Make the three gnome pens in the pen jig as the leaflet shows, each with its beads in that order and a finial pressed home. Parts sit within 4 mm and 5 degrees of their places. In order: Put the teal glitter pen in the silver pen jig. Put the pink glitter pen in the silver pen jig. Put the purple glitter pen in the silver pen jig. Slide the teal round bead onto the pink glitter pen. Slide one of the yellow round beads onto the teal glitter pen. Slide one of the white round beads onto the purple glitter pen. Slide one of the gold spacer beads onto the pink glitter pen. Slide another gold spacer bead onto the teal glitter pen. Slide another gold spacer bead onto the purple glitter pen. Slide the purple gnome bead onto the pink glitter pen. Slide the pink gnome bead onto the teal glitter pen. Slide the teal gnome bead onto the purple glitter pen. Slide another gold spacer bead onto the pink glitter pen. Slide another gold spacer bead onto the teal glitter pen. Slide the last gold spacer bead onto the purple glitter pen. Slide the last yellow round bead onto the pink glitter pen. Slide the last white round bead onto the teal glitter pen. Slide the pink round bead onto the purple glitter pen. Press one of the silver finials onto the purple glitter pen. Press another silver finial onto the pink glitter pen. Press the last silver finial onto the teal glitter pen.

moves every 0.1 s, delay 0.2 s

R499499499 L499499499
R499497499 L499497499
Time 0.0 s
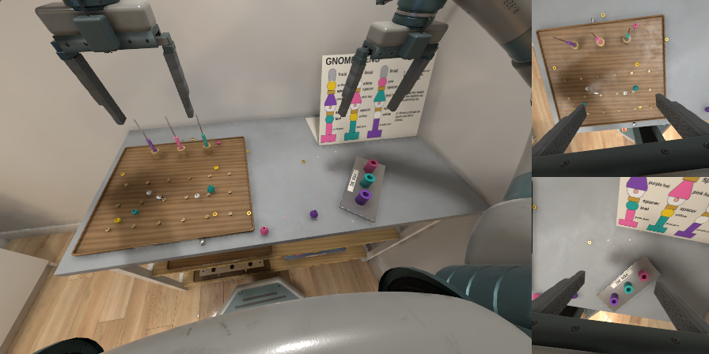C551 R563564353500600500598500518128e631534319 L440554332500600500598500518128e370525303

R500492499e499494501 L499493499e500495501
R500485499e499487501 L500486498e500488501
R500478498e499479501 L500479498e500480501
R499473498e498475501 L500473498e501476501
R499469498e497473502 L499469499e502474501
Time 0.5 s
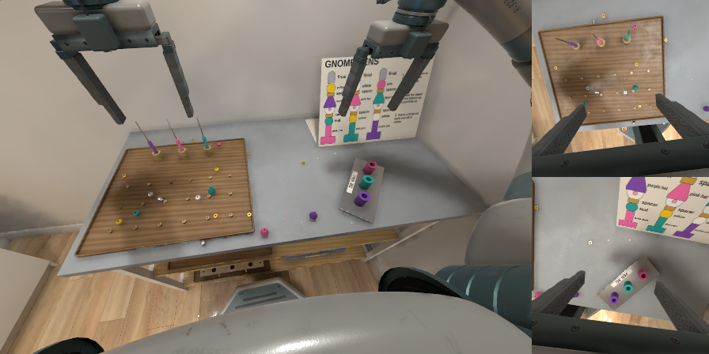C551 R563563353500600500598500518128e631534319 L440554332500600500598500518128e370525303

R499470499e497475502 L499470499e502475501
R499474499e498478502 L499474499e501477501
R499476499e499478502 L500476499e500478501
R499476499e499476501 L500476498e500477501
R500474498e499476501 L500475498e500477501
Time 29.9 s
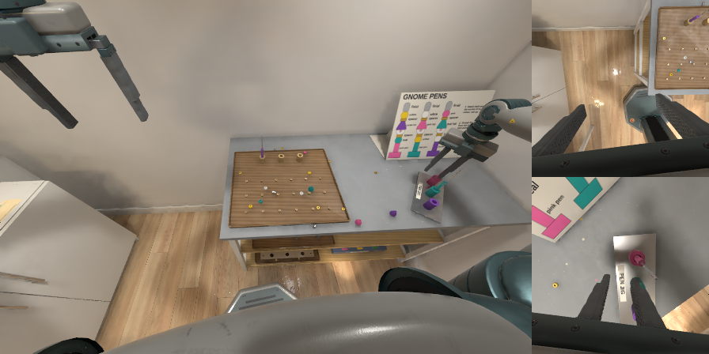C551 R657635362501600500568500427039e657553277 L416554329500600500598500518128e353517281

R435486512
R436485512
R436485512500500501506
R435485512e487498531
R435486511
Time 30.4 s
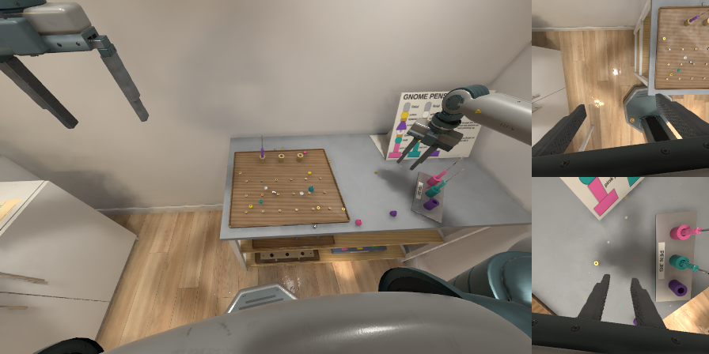C551 R630629368501600500568500427044e654553286 L416554329500600500598500518128e353517281

R435485511
R435485511
R434484512
R434484512
R435485511
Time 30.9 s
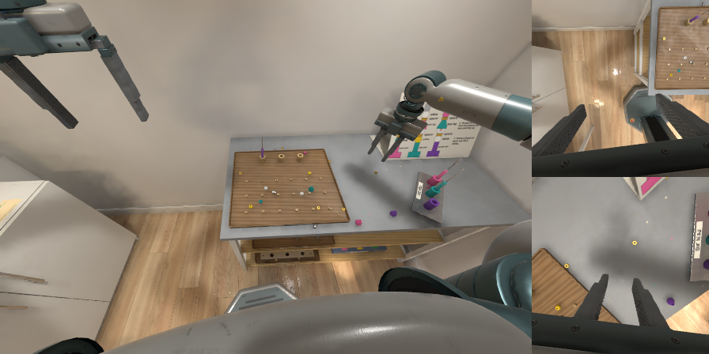C551 R601623374500600500568500427045e646553301 L416554329500600500598500518128e353517281

R435485512
R435486513e464496543 Le501501502
R435486513e461493542
R435485512e458493541
R435484512
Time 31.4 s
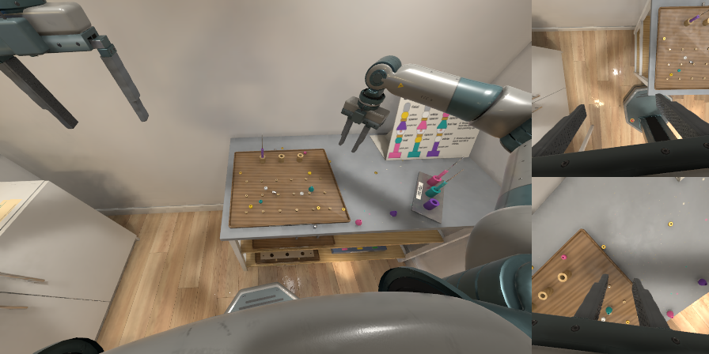C551 R572617380500600500568500427045e632552319 L416554329500600500598500518128e353517281

R435485513
R435485513
R435485512
R434484511
R433483511
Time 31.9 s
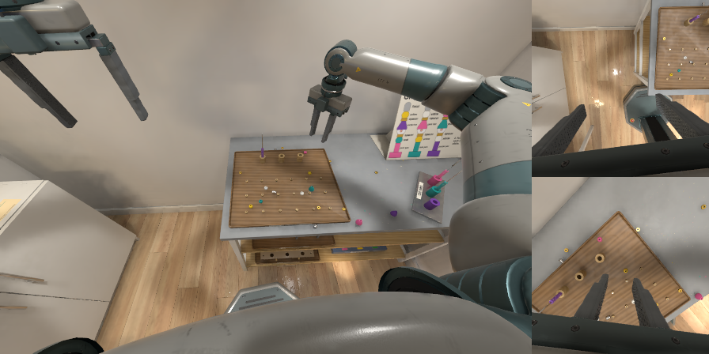C551 R542610386500600500568500427045e611549336 L416554329500600500598500518128e353517280

R434483512
R435484511
R439486510
R443490509
R450499509
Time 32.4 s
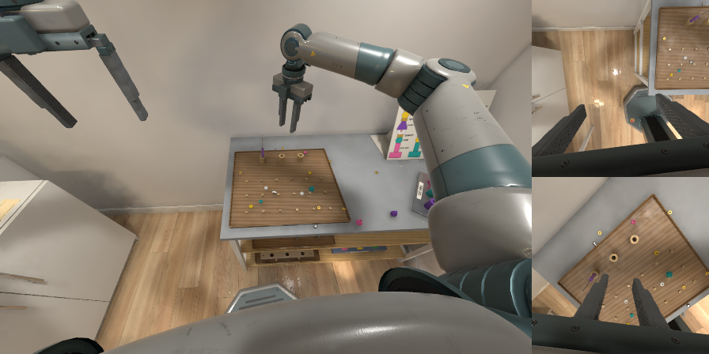C551 R513603392500600500568499427045e585545347 L416554329500600500598500518128e353517280

R458512508
R469525507
R481536505
R491542503
R498544501
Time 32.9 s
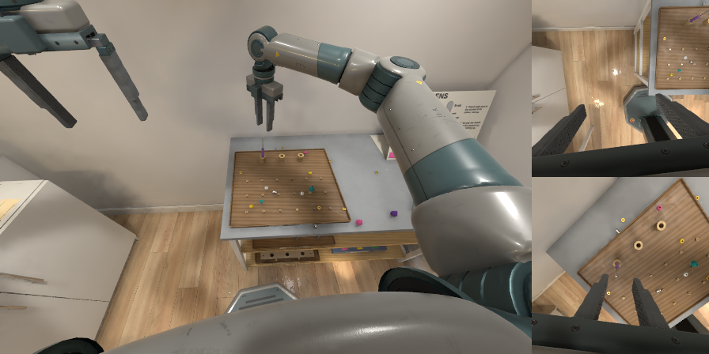C551 R495612396501600500568499427045e567548351 L416554329500600500598500518128e354517280

R500545499
R500545498
R501541499
R501534500
R501523500
